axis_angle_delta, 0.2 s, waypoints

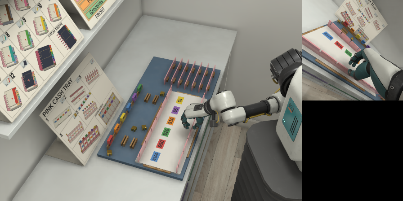R 274 -344 94, 4 -12 -99, 90 -43 9, 14, tips 15 32 124, 24 61 125, 6 61 125, -10 40 66, -21 39 59. Base. Camera 565 656 1261, -9 -71 -70, -99 14 -2

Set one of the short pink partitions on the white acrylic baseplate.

position: 0.1 0.0 0.0; thumb: 0.0 0.0 0.0; index: 0.0 0.0 0.0; middle: 0.0 0.0 0.0; ring: 0.0 0.0 0.0; little: 0.0 0.0 0.0
base: -0.2 -0.1 -0.1
